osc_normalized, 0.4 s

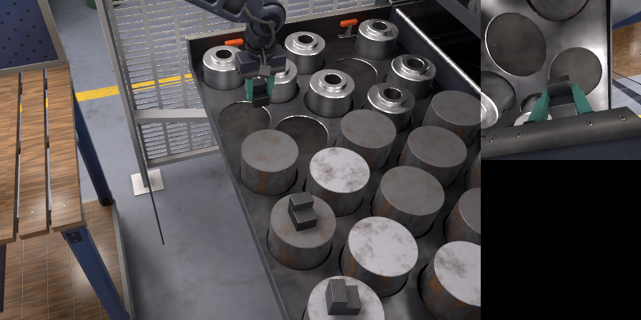R 136 752 76, 0 0 -100, 0 -100 0, 40. Camera 940 455 801, -63 19 -75, 29 96 0

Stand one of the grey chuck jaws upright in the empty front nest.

[0.002, 0.003, -0.240, 0.000, 0.000, 0.000, 1.00]
